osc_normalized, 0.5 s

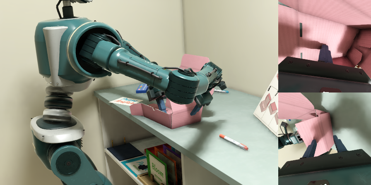R 427 -145 890, -6 67 -74, 6 -74 -67, 56. L 404 37 816, 4 -43 -90, 7 -90 43, 0. Base. Camera -323 -1408 1338, 38 89 -25, 91 -41 -8

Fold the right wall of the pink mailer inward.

[-0.009, 0.087, -0.013, -0.015, -0.003, 0.005, -0.11, 0.000, 0.000, 0.000, 0.000, 0.000, 0.000, 1.00, 0.000, 0.000, 0.000]
